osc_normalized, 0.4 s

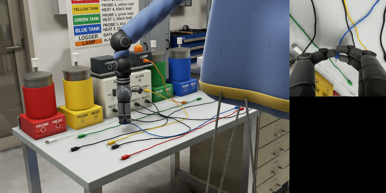R 720 -136 38, 0 0 -100, -67 74 0, 0, tips 0 -14 160, 15 5 157, -15 13 161. Base. Camera -270 896 575, 62 -73 -28, -77 -64 -3

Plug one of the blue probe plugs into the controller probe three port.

[0.007, 0.038, -0.097, -0.001, 0.005, 0.037, 1.00, 0.000, 0.000, 0.000, 0.000, 0.000, 0.000, 0.000, 0.000, 0.000, 0.000, 0.000, 0.000]
